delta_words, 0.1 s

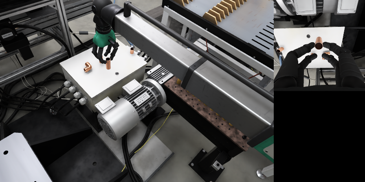R -92 612 645, 0 100 0, -73 0 -68, 19, tips 18 -18 147, 18 17 146, -18 14 146, -18 -14 146. Camera 759, 7 80 60, 100 -9 0

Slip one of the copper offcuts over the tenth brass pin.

R right 16 close 4t500502500i500498500m500500500r500500500
